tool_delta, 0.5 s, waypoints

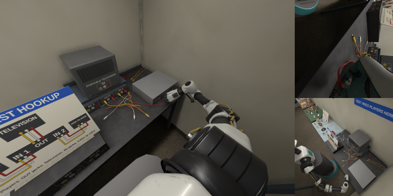R 172 618 575, -33 75 58, -78 14 -62, 0, tips 15 37 124, 16 59 126, 6 45 66, -10 42 58, -21 41 53. Base. Head -38 45. Camera 670, 1 73 69, 100 -1 0

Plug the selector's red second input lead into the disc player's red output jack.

R496499503491499489500t500505499i501493498m500500500r499500499l501500500 B500500500
